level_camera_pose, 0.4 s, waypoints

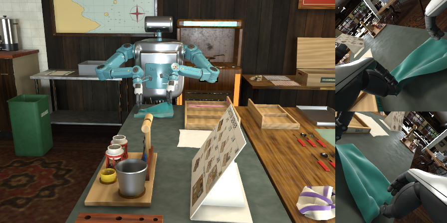R -176 538 1973, 3 100 4, -1 4 -100, 37, tips 15 21 124, 21 72 125, 4 73 125. L 16 517 1969, -1 100 5, 11 -5 99, 0, tips 16 -40 125, 22 -52 126, 5 -49 126. Base. Camera 601, 0 28 96, 100 -1 0
R456635743503600504499504400037t500500500i500500500m500500500 L504629742499600505511495599000t500500500i500500500m500500500 B500500500

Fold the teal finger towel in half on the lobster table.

R456635743503600504499504400036t500499499 L504626742498600505511495599000t502480492i498512495m500508496 B500499500
